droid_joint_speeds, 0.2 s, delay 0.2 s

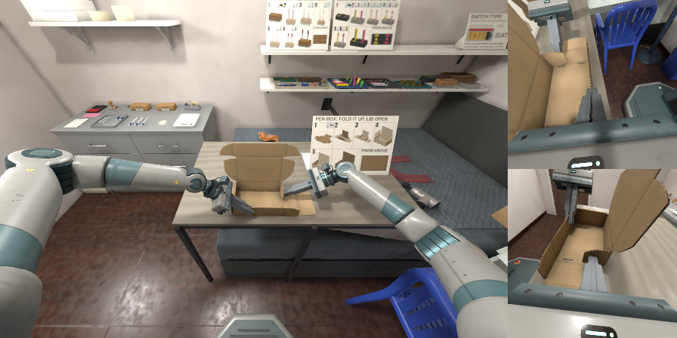R joints 42 41 -48 82 -68 66 -75, 626 -148 37, 0 86 -50, 100 0 0, 0. L joints 82 39 -112 110 -81 25 -34, 530 15 43, 0 -71 -71, -100 1 -1, 2. Torso joints 752. Base. Head 0 43. Camera 139 -1 642, 73 0 -68, 0 -100 0

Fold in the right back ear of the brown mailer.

[0.08, -0.14, -0.06, -0.06, -0.10, -0.05, 0.09, 1.00, 0.00, 0.00, 0.00, 0.00, 0.00, 0.00, 0.00, 1.00, 0.000, 0.000, 0.000, 0.00, 0.00, 0.00]
